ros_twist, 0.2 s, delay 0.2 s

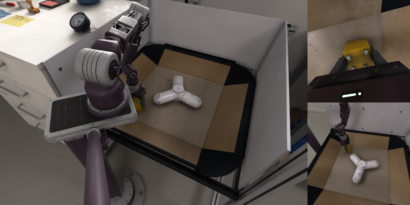R 250 278 34, 10 10 -99, -71 71 0, 65. Camera 134 -385 785, 21 63 -74, 95 -31 0

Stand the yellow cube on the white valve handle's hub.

twist: {linear: {x: 0.000, y: 0.001, z: 0.098}, angular: {x: 0.00, y: 0.00, z: 0.00}}
gripper: {position: 0.052}
